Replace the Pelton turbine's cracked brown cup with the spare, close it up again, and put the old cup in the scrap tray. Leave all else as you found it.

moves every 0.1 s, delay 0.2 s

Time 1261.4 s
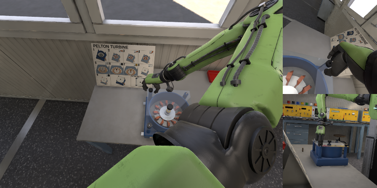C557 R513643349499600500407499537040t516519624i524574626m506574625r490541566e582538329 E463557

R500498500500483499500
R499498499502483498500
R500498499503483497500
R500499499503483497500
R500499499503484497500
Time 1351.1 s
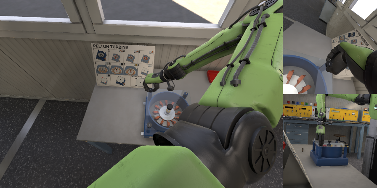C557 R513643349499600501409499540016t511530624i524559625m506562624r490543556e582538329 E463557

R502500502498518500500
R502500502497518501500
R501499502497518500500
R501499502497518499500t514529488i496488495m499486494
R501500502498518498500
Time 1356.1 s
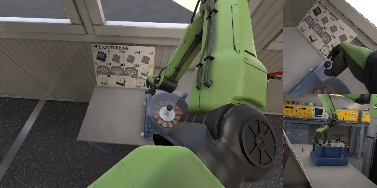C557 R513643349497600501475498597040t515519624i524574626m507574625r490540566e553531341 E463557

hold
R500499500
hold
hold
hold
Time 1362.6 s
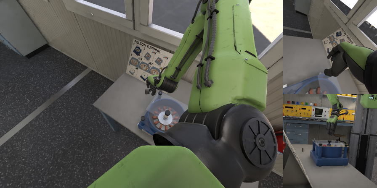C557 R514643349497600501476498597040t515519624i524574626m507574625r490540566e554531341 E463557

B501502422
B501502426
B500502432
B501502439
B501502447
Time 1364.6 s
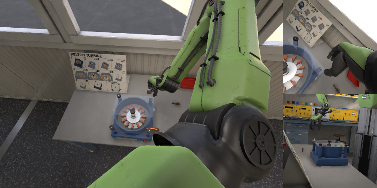C557 R518646348496600495476504597040t515519624i524574626m507574625r490540566e562534339 E463557

R525521494492497502500
R524521493493496503500
R523520493495496503500
R521518494496497502500
R519516495497497501500
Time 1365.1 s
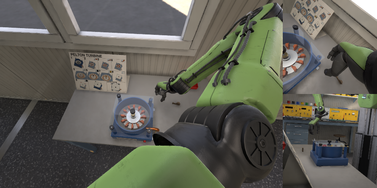C557 R530657344492598482471515594040t515519624i524574626m507574625r490540566e585545327 E463557

R518515496497497501500
R517513496498497501500
R516512496498497501500
R516511495499497501500
R517511496499497501500
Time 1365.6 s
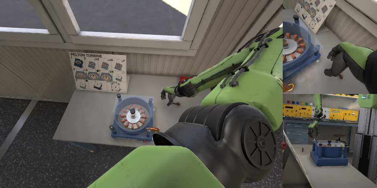C557 R539664341491597477465518592040t515519624i524574626m507574625r490540566e594552318 E463557

R516511495499497501500
R515510495
R516510494499497500500
R517510494499497500500
R518511493500497501500
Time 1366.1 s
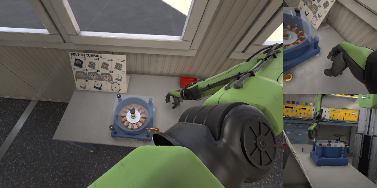C557 R548670338491596475460519590040t515519624i524574626m507574625r490540566e599556311 E463557

R519511493500497501500
R521511492500497500500
R521511491500496500500
R521511491500496500500
R523511491501496500500
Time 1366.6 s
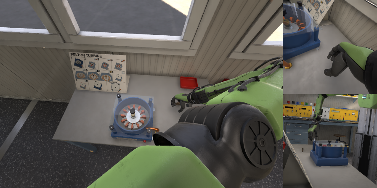C557 R558676334492596474454519587040t515519624i524574626m507574625r490540566e603561303 E463557

R525511490501496500500
R526511488501496500500
R526511486501495500500
R526511485502495500500
R527510484502495500500
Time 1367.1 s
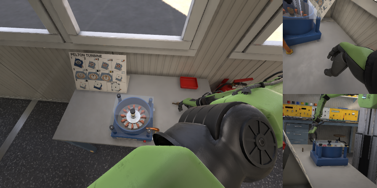C557 R572682328493597476447517583040t515519624i524574626m507574625r490540566e607566294 E463557

R528510482502495499500
R529511480503495499500
R530511479504495499500
R529510477504494499500
R528509476504494499500
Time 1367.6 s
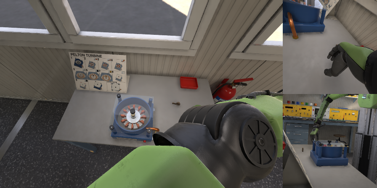C557 R587688319496598480440513579040t515519624i524574626m507574625r490540566e610571282 E463557

R526510474505494499500
R523511472506494499500
R518512471507493499500
R514512471507494499500
R508511475506495499500
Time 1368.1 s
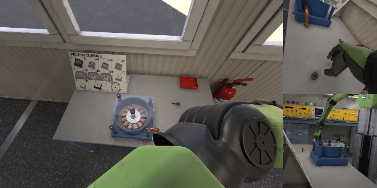C557 R600693305499599490431507572040t515519624i524574626m507574625r490540566e610577269 E463557

R503510480506496500500
R500508486505497500500
R499505490503498500500
R498502495
R499500498
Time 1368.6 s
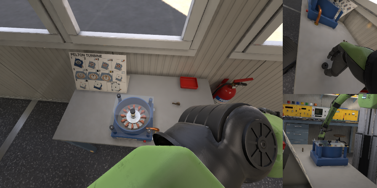C557 R602698295500600500426500567040t515519624i524574626m507574625r490540566e608583259 E463557

hold
R500500500
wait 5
R500502500
R500508500e500508500
R500514500e500514501
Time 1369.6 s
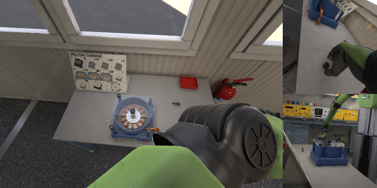C557 R602699295500600500426500567040t515519624i524574626m507574625r490540566e608584259 E463557

R501515501e500515501
R501508501
R500502500
hold
hold
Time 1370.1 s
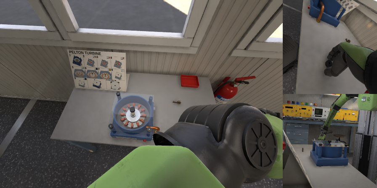C557 R602699295500600500426500567040t515519624i524574626m507574625r490540566e607583259 E463557

hold
Rt500501500i500496499m500498500
Rt500504500i500494499m500495500
Ri500495500
Rt500504500i500496500m500495500
Rt500504500i500496500m500495500
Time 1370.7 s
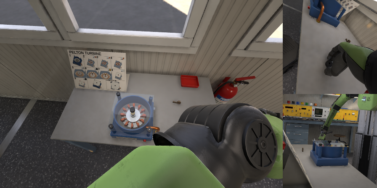C557 R602699295500600500426500567033t515522624i524569625m507570625r490540566e608584259 E463557

Ri500495500m500495500
Rt500504500m500495500
Rt500504500i499496500m500495500
Rt500504500i499495500m500495500
Rt500499500m499500500
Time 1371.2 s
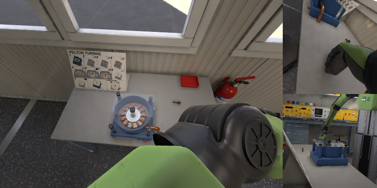C557 R602699295500600500426500567023t515526624i524563625m507564625r490540566e608584259 E463557

Rt500503499i500500499m499498499
Rt501512497i499497499m499495498r500500498
Rt502521494i499494497m500491496r500500497
Ri499492498
Ri499491497m500490496r500500497
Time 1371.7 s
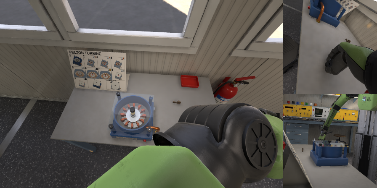C557 R602699295500600500426500567019t515528624i523562625m506562625r490540564e608584259 E463557

Rr500500497
Rt501518495
Rt501519494r500500497
Rm499489495
Rt502520494i498491497r500501497
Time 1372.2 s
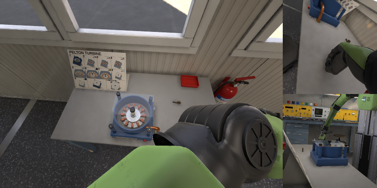C557 R602699295500600500426500567018t515529624i524561625m506562625r490540560e608584259 E463557

hold
hold
Rr500501499
hold
hold
R500498500
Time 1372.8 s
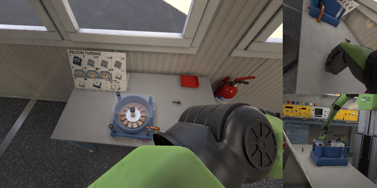C557 R602699295500600500426500567018t515529624i523561625m506562625r490542556e608584259 E463557

R500494500e501494500
R499489500e500489500
R499489499e500489500
R499494499
hold
hold
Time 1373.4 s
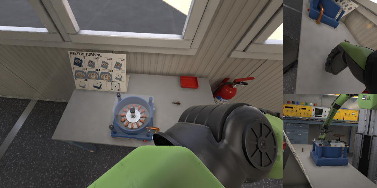C557 R602698295500600500426500567018t515529624i523561625m506562625r490542556e608583259 E463557

hold
R500499500t501520494r499501499
hold
R497498502500499500500
R494497505
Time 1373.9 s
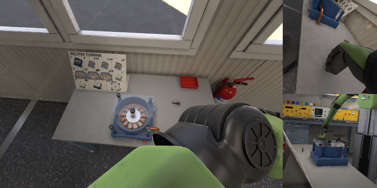C557 R602698295500600499426500567018t515529624i523561625m506562625r489543555e608583259 E463557

R491494510500497500500
R488492515500496501500
R482489520500495501500
R478488523500495501500
R476486525500494501500
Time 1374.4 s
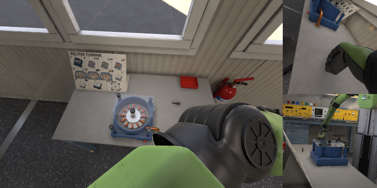C557 R596695301499600499422500563018t515529624i523561625m506562625r489543555e609580264 E463557

R475485527500494502500
R473485527499494502500
R472486526499494501500
R473486525500494501500
R474485524500495502500
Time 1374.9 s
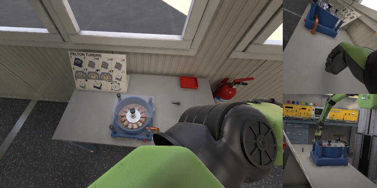C557 R583688315497600497416499554018t515529624i523561625m506562625r489543555e610573278 E463557

R475485522500495501500t500520494i499491497
R475485522500495501500
R475486522501496501500
R476486521501496501500
R476486520501496500500
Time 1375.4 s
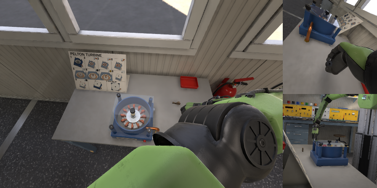C557 R569680327495600497411497546018t514529624i524560625m506562625r489543555e608568291 E463557

R477485518500496500500
R477486516500497500500
R477486515501497500500
R478486515501497500500
R479486514501497500500
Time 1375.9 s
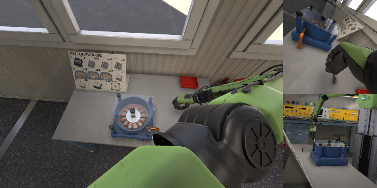C557 R557673337495600497408497540018t514529624i524560625m506562625r489543555e604563302 E463557

R478487513501497500500
R479487513
R479486512500498500500
R480486512500497500500t503520493
R480486510501497500500
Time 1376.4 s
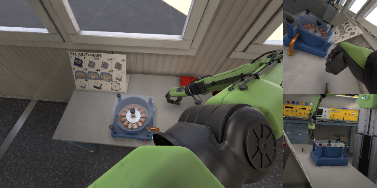C557 R546666344496600498407497535018t514529624i524560625m506562625r489543555e599557311 E463557

R481487509501498500500
R481487507501498500500
R481488506501498500500
R481488506501498499500
R481487505500498499500
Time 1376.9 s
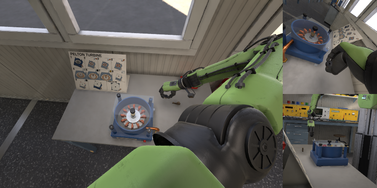C557 R537660348496600499405497531017t514529624i524560625m506562625r489543555e595553316 E463557

R481487504500498499500
R482487502500498500500
R482488501501498500500
R483488500501498499500
R483489499
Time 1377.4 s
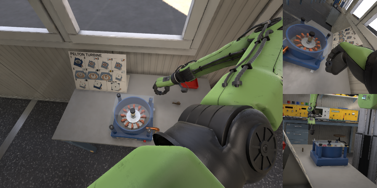C557 R527653350498600499404498528017t514529624i524560625m506562625r489543555e589547323 E463557

R484489498500499499500
R484490496500498499500
R486491496
R488492496500499500500
R490493496500499500500
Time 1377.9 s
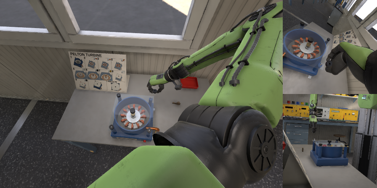C557 R518647349500600500403500525017t514529624i524560625m506562625r489543555e583540328 E463557

R493495497
R496497498
hold
hold
hold
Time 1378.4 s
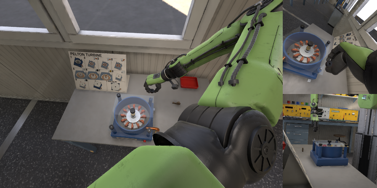C557 R515645348500600500403500524017t514529624i524560625m506562625r489543555e581538329 E463557

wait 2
R500505500e498503501
R500513500e498512502
R499521500e498519501
R499526500500500500500e499522501
R499526500e499523501
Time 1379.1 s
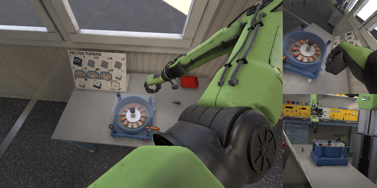C557 R515645348500600500403500524017t514529624i524560625m506562625r489543555e581538329 E463557

R499523500e499522501
R498516500e499516501
hold
hold
hold
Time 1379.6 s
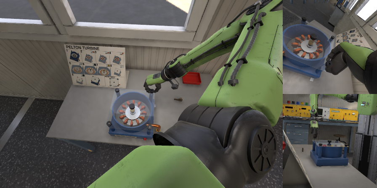C557 R515645348500600500403500524017t514529624i524560625m506562625r489543555e580537329 E463557

hold
hold
R500501500
R500504500t503520494i498491497
R500507500e499506501
R500507500
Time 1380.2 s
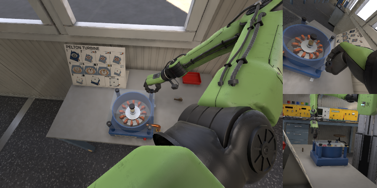C557 R515645348500600500403500524017t514529624i524560625m506562625r489543555e581538329 E463557

hold
hold
hold
R500500500
R500503500e499502501
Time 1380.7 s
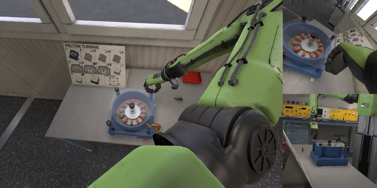C557 R515645348500600500403500524018t515529624i523561625m506562625r489543555e581538329 E463557

R500506500
hold
hold
hold
hold
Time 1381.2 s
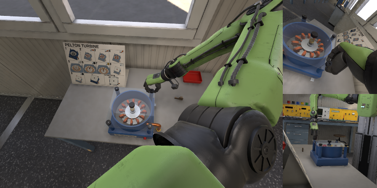C557 R515644348500600500403500524017t516529624i523561625m506561625r489543555e580538330 E463557

R501502501499505500500
R501502501499511501500
R501502501500514500500t500520494
R501502500502515499500
R501501500502516499500
R501500501501517499500
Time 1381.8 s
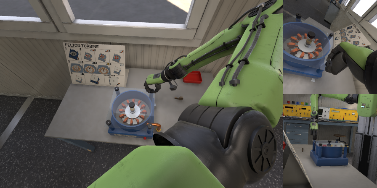C557 R515645348500600500407500538017t515529624i523560625m506561625r489543555e582539329 E463557

R502500501499517500500
R502500502497518500500
R501500502496518500500
R501500502496518499500
R501500501497518497500
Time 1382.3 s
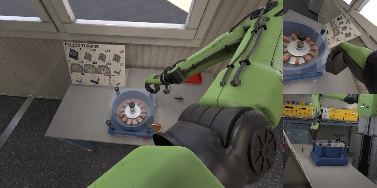C557 R515644348500600498423502564017t514529624i523560625m506562625r489543555e582539329 E463557

R501500501499518497500
R500500501500518497500
R500500501501517498500
R501500500502516499500
R501501500503516500500
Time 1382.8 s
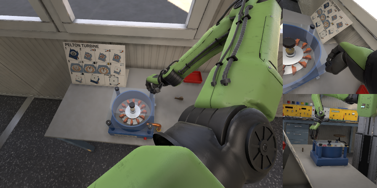C557 R515644349502600495448506585017t514529624i523561625m506562625r489543555e568532336 E463557

R501501500503515501500
R501501499503513501500t503520494m500489496
R501501499502508501500
hold
R501500500
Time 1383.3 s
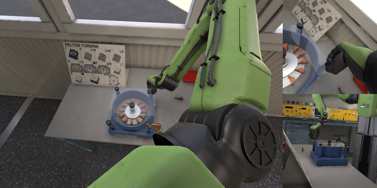C557 R515644349500600499471501596017t514529624i523561625m506562625r489543555e556531341 E463557

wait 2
Rt501515496i499492498m500492497
Rt500505499i500497499m500497499
Rt500499500i500501500m500501500
Rt500498500i499502500m500502500
Rt500497500i499503500m500503500
Rt500496500i500504500m500504500
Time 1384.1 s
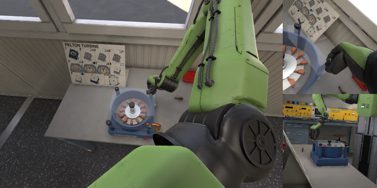C557 R515644349500600500472500596020t515528624i524562625m506563626r489543555e556531341 E463557

Rt500492500i500512500m500510500r500498504
Rt500494500i500510500r501497506
Rr501498508
Ri500501500
R500500500500499500500r500500504
